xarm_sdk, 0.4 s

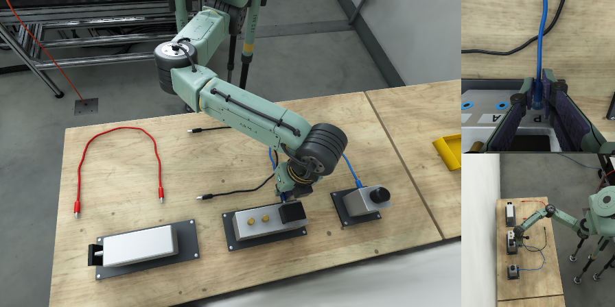R 808 44 72, 0 0 -100, -1 100 0, 12. Camera 947 -171 675, -40 15 -90, 20 98 7
arm.set_servo_cartesian([808.4, 44.1, 72.3, 180.0, 0.3, -179.7])
arm.set_gripper_position(83)

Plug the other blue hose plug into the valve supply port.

arm.set_servo_cartesian([813.5, 44.0, 71.4, 180.1, 0.5, -179.7])
arm.set_gripper_position(1)
